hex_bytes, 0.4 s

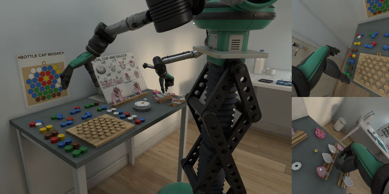R 124 407 1320, 5 100 1, 56 -3 83, 9, tips 15 29 124, 16 64 125, 6 43 74, -10 40 66, -21 39 60. L -250 230 814, 0 100 0, 99 0 11, 96, tips 15 12 123, 21 -106 124, 4 -106 125, -13 -107 122, -28 -104 102. Base. Camera 476, 0 32 95, 100 -1 0

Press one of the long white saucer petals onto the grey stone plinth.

82580985A7FE8007E3E78800800800800800800800800800800800800800800800800800800800800800000800800800800800800800800800800800800800800800800800800
